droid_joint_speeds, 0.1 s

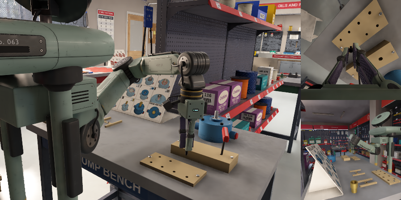R joints -22 112 64 125 -123 -97 -69, 447 -253 100, 0 -1 -100, 66 75 0, 10. Torso joints 594. Base. Camera -161 -561 399, 78 58 -24, 61 -79 3

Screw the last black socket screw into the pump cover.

[-0.20, 0.14, 0.04, -0.17, -0.05, 0.00, -0.37, 1.00, -0.009, 0.000, 0.000, 0.00]
